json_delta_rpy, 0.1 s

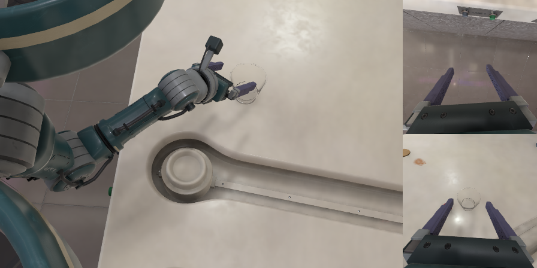R 376 -452 154, 64 -46 -62, -58 -81 0, 80. L 242 13 127, 0 -12 -99, -98 -18 2, 80. Camera -151 -418 829, 48 4 -87, 6 -100 -1

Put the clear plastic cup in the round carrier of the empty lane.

{"right": {"position": {"x": -0.1, "y": 0.0, "z": -9.0}}, "left": {"position": {"x": 0.2, "y": 0.2, "z": -8.9}}}
